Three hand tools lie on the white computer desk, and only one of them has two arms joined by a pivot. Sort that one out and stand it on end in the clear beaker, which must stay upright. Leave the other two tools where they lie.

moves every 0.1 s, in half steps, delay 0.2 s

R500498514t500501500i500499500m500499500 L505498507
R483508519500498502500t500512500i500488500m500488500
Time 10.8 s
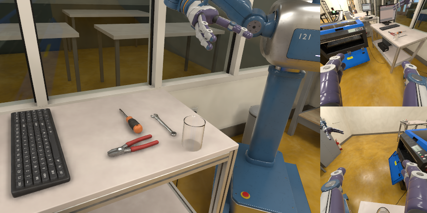C527 R543526404556537426419503441126t500425646i512574647m488574647e534485528 L694536355410542488493513599126t500575645i512426647m488426647e754484443

R466520519494496509500 L507496505
R448536520486490520500t500511499i500489499m500489499
R431550523479486529500t500507499i500490499m500490499
R421562525474482536500t500506500i500489500m500489500
R418568527471480542500t500506500i500488500m500488500
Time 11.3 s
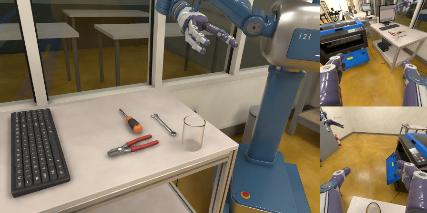C527 R534532406556538426423490437105t500438646i512560647m488560647e532488527 L695536355410542488493513599126t500575645i512426647m488426647e754484443

R427566524476480545500t500506500i500488500m500488500
R435562522485480550500t500507500i500495500m500495500
R446556517495480552500t500508500i500495500m500495500
R453554516503480553500t500509500i500496500m500496500
R457552515509478554500t500499500i500499500m500499500
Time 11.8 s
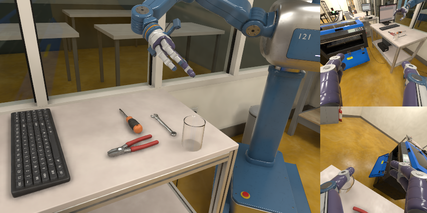C527 R513551409554546429450449430081t500448646i512546647m488546647e528496518 L695536355410542488493513599126t500575645i512426647m488426647e754484443

R461550514513478553500t500507500i500491500m500491500
R463554512516476551500t500503500i500499500m500499500
R465554512518474548500t500504500
R467556513521472546500t500506500i500497500m500497500
R470560511523472546500t500501500i500501500m500501500
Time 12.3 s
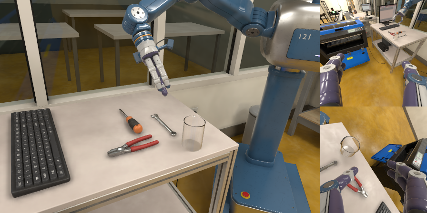C527 R501567411540574446496443418067t500456646i512540647m488540647e531496505 L695536355410542488493513599126t500575645i512426647m488426647e754484443

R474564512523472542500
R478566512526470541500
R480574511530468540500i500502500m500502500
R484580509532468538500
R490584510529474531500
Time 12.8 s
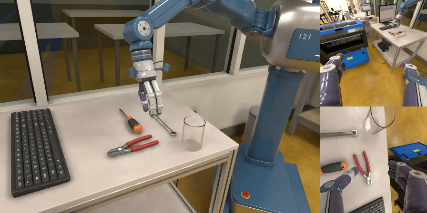C527 R492586412517595474540469414067t500457646i512541647m488541647e536500488 L695536355410542488493513599126t500575645i512426647m488426647e754484443

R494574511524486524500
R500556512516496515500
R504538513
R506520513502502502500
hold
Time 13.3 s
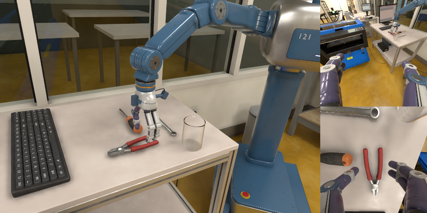C527 R489606413499600497558498419068t500457646i512542647m488542647e542514473 L695537355410542488493513599126t500575645i512426647m488426647e754484443

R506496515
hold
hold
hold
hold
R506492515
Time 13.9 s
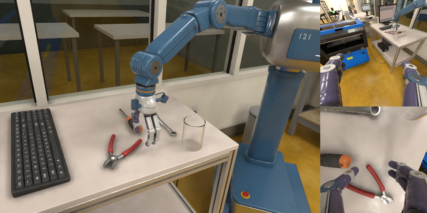C527 R489608413499600497558498418068t500457646i512542647m488542647e542517472 L695536355410542488493513599126t500575645i512426647m488426647e754484443

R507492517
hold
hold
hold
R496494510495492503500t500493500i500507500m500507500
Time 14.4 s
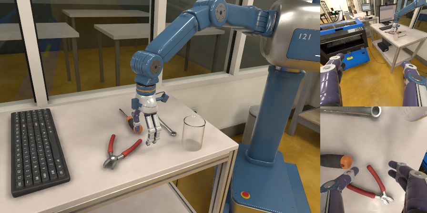C527 R489608413499600497558498418068t500457646i512542647m488542647e542516473 L695536355410542488493513599126t500575645i512426647m488426647e754484443

R488490510491482507500t500481500i500519500m500519500
R480488511488476508500t500480500i500521500m500521500
R476490510486474510500
R474492508486472510500t500493499
R472494507486472510500
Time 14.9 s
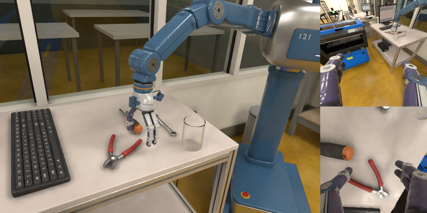C527 R484607412495599489571495430107t500438646i512562647m488562647e540514476 L695536355410542488493513599126t500575645i512426647m488426647e754484443

R472496507486472510500
R474498508486472510500
R476500508486472510500
R480502511486472510500
R486500510486476508500
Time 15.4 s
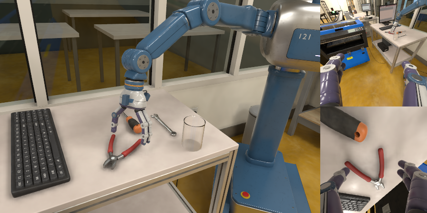C527 R476607411493596474588494453112t500435645i512564647m488564647e536517479 L695536355410542488493513599126t500575645i512426647m488426647e754484443

R492502511491482507500
hold
R506496511498498502500
R508494514
hold
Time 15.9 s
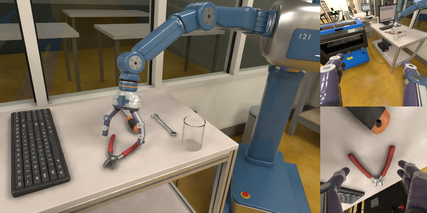C527 R472608410493594467594495467112t500435645i512564647m488564647e535520480 L695536355410542488493513599126t500575645i512426647m488426647e754484443

hold
R508498512
R508502512
R508504512
R508506512
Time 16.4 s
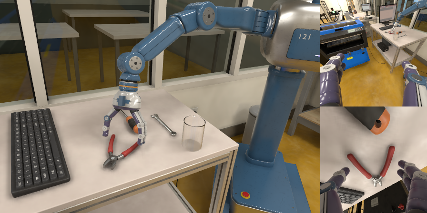C527 R472609410493594466594495467112t500435645i512564647m488564647e535520480 L695536355410542488493513599126t500575645i512426647m488426647e754484443

R508504514
R508504514
R508504514
R508504514
R508504514
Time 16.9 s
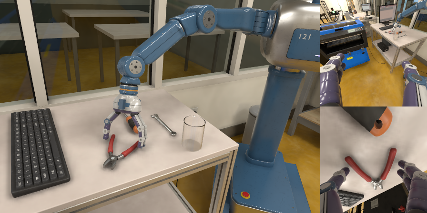C527 R473612410493594466594495467112t500435645i512564647m488564647e535522480 L695536355410542488493513599126t500575645i512426647m488426647e754484443

R508502514
R508492514 L503498507
hold
hold
hold
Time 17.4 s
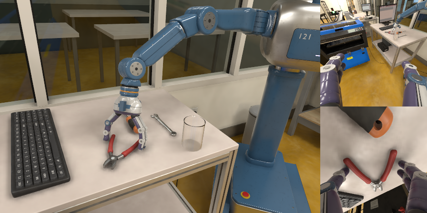C527 R473613410493594466594495467112t500434645i512564647m488564647e535523479 L695537355410542488493513599126t500575645i512426647m488426647e754484443

hold
hold
Rt500510501i500493500m500493500
Rt500514501i500488500m500488500
Rt500512500i500489500m500489500
Rt500506500i500489500m500489500
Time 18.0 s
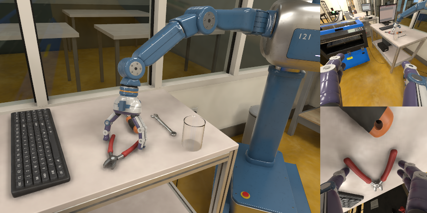C527 R473613410493594466594495467109t500436645i512562647m488563647e535523480 L695537355410542488493513599126t500575645i512426647m488426647e754484443

Rt500492500i500488500m500488500
Ri500488500m500488500
Ri500501500m500488500
Rm500488500
Rt500507500i500498500m500500499
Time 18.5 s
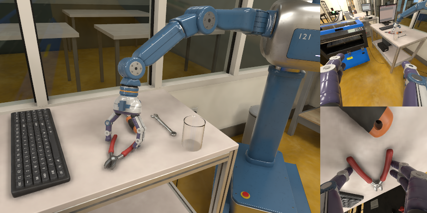C527 R473613410493594466594495467088t500440646i512545647m488544647e535523480 L695537355410542488493513599126t500575645i512426647m488426647e754484443

Rt500513500i500492499m500499499
Rt500512500
Rt500511500i500491500m500496500
Rt500509500i500492500m500494500
Rt500509500i500492500m500493500
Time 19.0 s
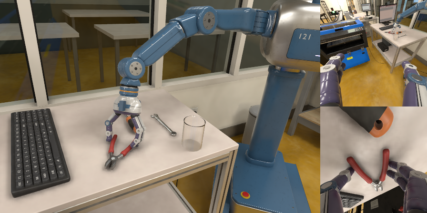C527 R473613410493594466594495467075t500448646i512541646m488538646e535523480 L695537355410542488493513599126t500575645i512426647m488426647e754484443

R508494512502502500500t500509499i500492499m500492499
Rt500510499i500491499m500491499
R512494512500504500500t500510499i500490499m500490499
Rt500509499i500491499m500491499
R512492514500504502500t500509499i500492499m500492499
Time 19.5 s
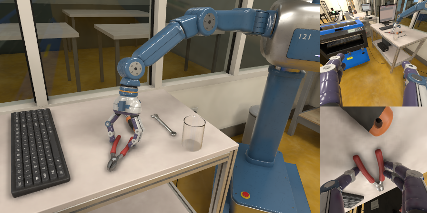C527 R473613409493594467594495466050t500461645i512529646m488527645e536523479 L695537355410542488493513599126t500575645i512426647m488426647e754484443

R512494512500504502500t500511498i500492499m500492499
R514494511500506502500t500512498i500492499m500492499
R514494511500506500500t500513498i500491498m500491498
R515494509502508500500t500514498i500490498m500490498
R519494509502512502500t500512498i500491498m500491498
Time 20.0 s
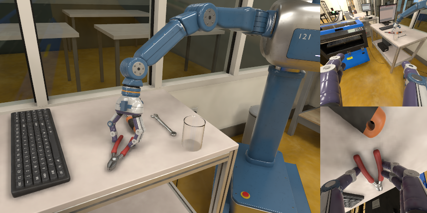C527 R474613409491594466593495463047t500462645i512526646m488525646e536520480 L695536355410542488493513599126t500575645i512426647m488426647e754484443

R531494509500518502500t500509499i500493499m500494499
R541494509500524500500t500507499i500495499m500495499
R549494512502528500500t500505499i500496499m500497499
R550496515502530500500t500504500i500497499
R546496518500530500500t500503500m500498499
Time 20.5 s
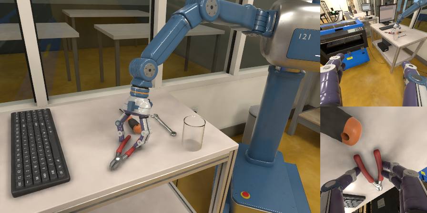C527 R480612409487594468587495451047t500462645i512527647m488525647e536512481 L695537355410542488493513599126t500575645i512426647m488426647e754484443

R541496519500526500500m500498500
R529496519502520500500t500505500
R519496517502514500500
R510496514504508499500t500501500i500499500m500499500
R502494511509500495500t500498500i500501500m500501500
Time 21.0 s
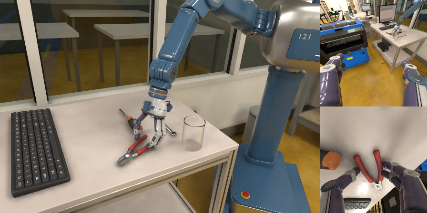C527 R491612411480594471573495432048t500461645i512527646m488524646e538503482 L695536355410542488493513599126t500575645i512426647m488426647e754484443

R499492508518494491500t500496500i500503500m500503500
R497492506523490486500t500494500i500507500m500507500
R497492504525488482500i500514500m500517500
R499492504525490482500t500499500i500511500m500516500
R503492507521492485500t500502500m500510500
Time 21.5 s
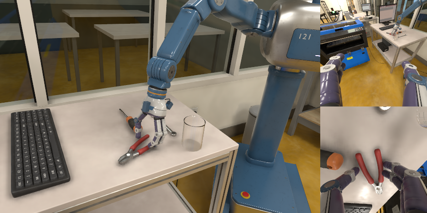C527 R492612411487598482574498432055t500457646i512530647m488527647e540506478 L695536355410542488493513599126t500575645i512426647m488426647e754484443

R507492509512496492500t500503500m500503500
R506494513505498497500
R506494515502500500500
hold
hold
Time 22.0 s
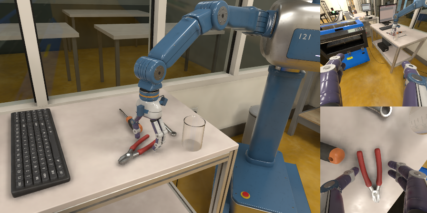C527 R492611410499600497578498438067t500457646i512541647m488541647e543518471 L695537355410542488493513599126t500575645i512426647m488426647e754484443

hold
R501498516500494502500
R499502518500488500500
R499504518500490500500
R501504516500494502500
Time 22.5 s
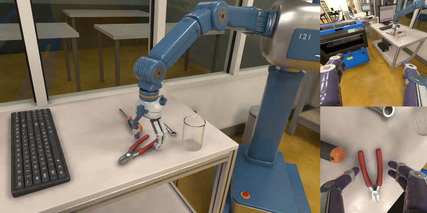C527 R491612411499600497581499442066t500458646i512541647m488541647e543519471 L695536355410542488493513599126t500575645i512426647m488426647e754484443

R504502515
R508502515500500500500
R508502515
R508504515
R508494515
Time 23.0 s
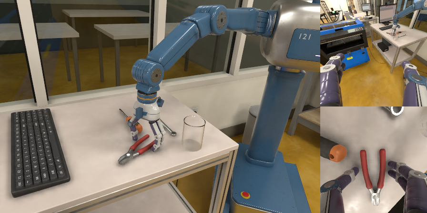C527 R490613411500600497583498444067t500458646i512541647m488541647e543521471 L695536355410542488493513599126t500575645i512426647m488426647e754484443

hold
hold
hold
hold
hold
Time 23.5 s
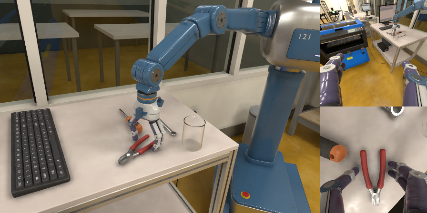C527 R490613411500600497583498444066t500458646i512541647m488541647e543521471 L695537355410542488493513599126t500575645i512426647m488426647e754484443

Rt500512500i500488500m500488500 L503498507
hold
Rt500512500i500488500m500488500
Rt500505500i500501500m500492500
Rt500513497i500491498m500491498
Rt500525492i500481495m500482495
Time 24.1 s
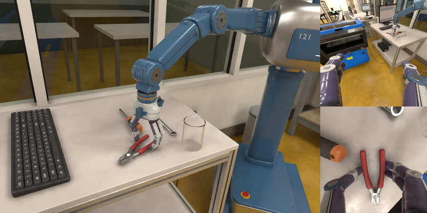C527 R490613411500600497583498445049t500467646i512533647m488532647e543521471 L695537355410542488493513599126t500575645i512426647m488426647e754484443

Rt500535486i500473492m500474492
Rm500474492
Rt500534486i500472491m500473491
R508496514i500472492
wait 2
R508482514
R508468514500500502500
R508450514497492506500
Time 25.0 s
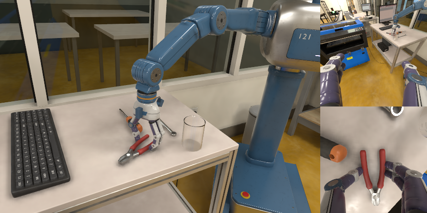C527 R490613411500600497583498445047t500468645i512532646m488532647e543520471 L695537355410542488493513599126t500575645i512426647m488426647e754484443

R508436514497482508500
R508432514496472513500
R510432512492462521500
R514434511494456525500
R517434509495452528500
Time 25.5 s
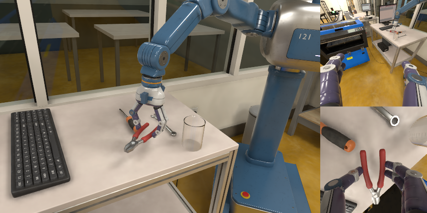C527 R492600411493599493592503460047t500468645i512532646m488532647e542506475 L695537355410542488493513599126t500575645i512426647m488426647e754484443

R516440511497450530500
R518444511499450530500
R519448509501452531500
R519454509503454531500
R521456510505452533500
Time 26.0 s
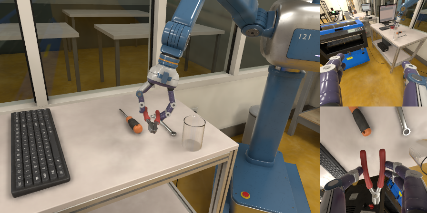C527 R496584411473594481596528504047t500468645i512532646m488532647e543487488 L695537355410542488493513599126t500575645i512426647m488426647e754484443

R523458510508454534500
R523462510510454534500
R521466508512454535500
R521468508512456535500
R521470506514458535500
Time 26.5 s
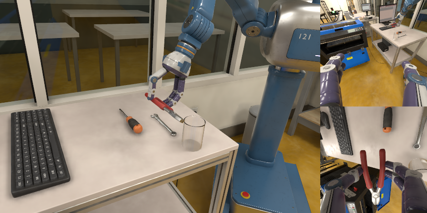C527 R500573410456585470571553546047t500468645i512532646m488532647e546478496 L695537355410542488493513599126t500575645i512426647m488426647e754484443

R521472506518460538500
R523474506520460538500
R524476504520460536500
R524478504522462536500
R521480506524464537500
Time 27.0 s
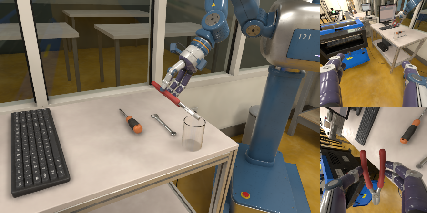C527 R506566409442572463526560576047t500468645i512532646m488532647e551472498 L695537355410542488493513599126t500575645i512426647m488426647e754484443

R522482504526464537500
R524484504528466535500
R524486504530466536500
R524490502531468534500
R524494502531470532500
